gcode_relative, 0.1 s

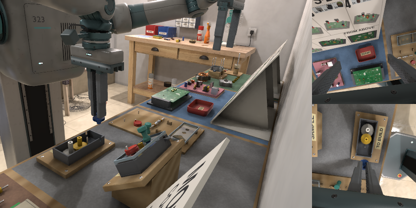R 412 -79 94, 0 1 -100, -100 -7 0, 10. L 575 345 261, 0 0 -100, 0 -100 0, 128. Camera 820 -436 342, -50 78 -38, 82 57 8

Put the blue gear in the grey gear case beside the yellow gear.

T1 G91 G1 X1.9 Y-9.2 Z-2.1 A0.0 B0.0 C0.0 S0.0
T2 G91 G1 X0.0 Y-0.4 Z0.1
